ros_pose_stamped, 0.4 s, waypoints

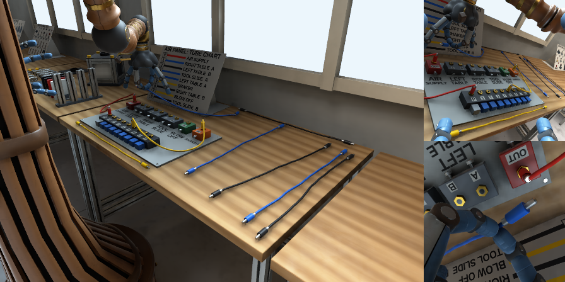R 513 191 108, 0 0 -100, 93 36 0, 0, tips 0 -7 165, 121 0 174, 1 10 165, -121 0 174. L 123 298 244, 84 -55 2, -19 -26 95, 195, tips 0 110 179, 110 0 179, 0 -109 179, -109 0 179. Camera -220 -1006 505, 63 64 -44, 72 -70 0
right_pose: {position: {x: 0.5133, y: 0.1914, z: 0.1081}, orientation: {x: 0.566, y: 0.824, z: -0.001, w: 0.001}}
right_gripper: {position: 0.0000}
right_thumb: {thumb_x: 0.0000, thumb_y: -0.0070, thumb_z: 0.1649}
right_index: {index_x: 0.1212, index_y: 0.0003, index_z: 0.1743}
right_middle: {middle_x: 0.0008, middle_y: 0.0104, middle_z: 0.1648}
right_ring: {ring_x: -0.1213, ring_y: 0.0001, ring_z: 0.1744}
left_pose: {position: {x: 0.1228, y: 0.2975, z: 0.2440}, orientation: {x: 0.663, y: 0.229, z: 0.437, w: 0.563}}
left_gripper: {position: 0.1954}
left_thumb: {thumb_x: 0.0000, thumb_y: 0.1098, thumb_z: 0.1786}
left_index: {index_x: 0.1101, index_y: 0.0000, index_z: 0.1786}
left_middle: {middle_x: 0.0000, middle_y: -0.1094, middle_z: 0.1794}
left_ring: {ring_x: -0.1093, ring_y: 0.0000, ring_z: 0.1793}

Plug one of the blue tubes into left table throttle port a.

right_pose: {position: {x: 0.5184, y: 0.2095, z: 0.0793}, orientation: {x: 0.567, y: 0.824, z: -0.001, w: 0.001}}
right_thumb: {thumb_x: 0.0000, thumb_y: -0.0007, thumb_z: 0.1606}
right_index: {index_x: 0.1213, index_y: 0.0003, index_z: 0.1742}
right_middle: {middle_x: 0.0003, middle_y: 0.0020, middle_z: 0.1590}
right_ring: {ring_x: -0.1211, ring_y: 0.0002, ring_z: 0.1745}
left_pose: {position: {x: 0.1229, y: 0.2976, z: 0.2440}, orientation: {x: 0.663, y: 0.228, z: 0.437, w: 0.563}}
left_thumb: {thumb_x: 0.0000, thumb_y: 0.1103, thumb_z: 0.1787}
left_index: {index_x: 0.1098, index_y: 0.0000, index_z: 0.1794}
left_middle: {middle_x: 0.0000, middle_y: -0.1098, middle_z: 0.1792}
left_ring: {ring_x: -0.1099, ring_y: 0.0000, ring_z: 0.1795}
